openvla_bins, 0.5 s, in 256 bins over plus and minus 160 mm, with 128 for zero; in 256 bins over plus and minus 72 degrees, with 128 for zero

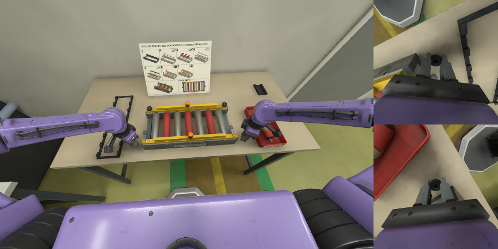R 298 62 644, 0 53 85, -44 76 -48, 26. L -266 95 622, 0 54 84, -88 -41 26, 25. Base. Head -4 57. Camera 612, 0 -54 -84

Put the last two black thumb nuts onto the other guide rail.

128 102 88 128 77 48 1 128 102 88 127 89 67 1 128 128 128 128 128
